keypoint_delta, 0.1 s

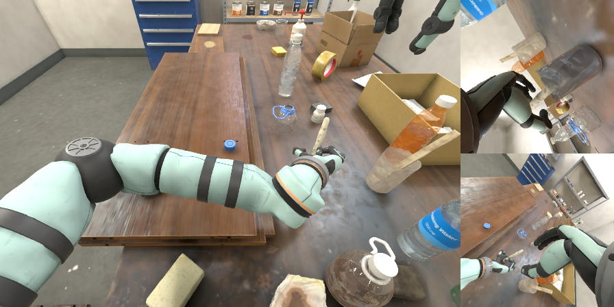R 175 62 231, 0 100 0, -2 0 100, 46, tips 13 10 104, 18 68 105, 3 69 105. L 193 327 323, 2 29 96, -100 0 2, 27, tips 13 -12 90, 13 -67 91, 5 -36 62. Camera 432, 0 73 68, 100 0 0

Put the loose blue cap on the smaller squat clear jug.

R500500500500500496500500505t500499500i500500500m500500500 L499494489495500500504500500t500501500i500500500m500500499
